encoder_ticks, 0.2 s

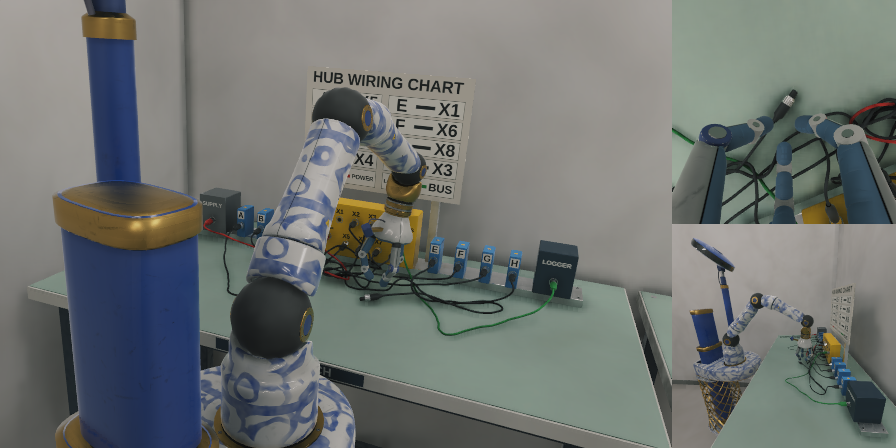R joints -13 36 -10 84 14 68 -50, 550 88 55, -13 11 -99, 66 75 -1, 28, tips 0 -22 146, 19 11 146, -19 11 147. Torso joints 472. Base. Camera -485 -437 545, 81 51 -31, 55 -83 6
1895,2463,1934,3001,2203,2822,1483,28,0,-22,146,19,11,146,-19,11,147,472,0,0,2048

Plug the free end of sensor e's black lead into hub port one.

1877,2451,1922,3062,2213,2747,1540,28,0,-22,146,19,12,147,-19,11,147,472,0,0,2048
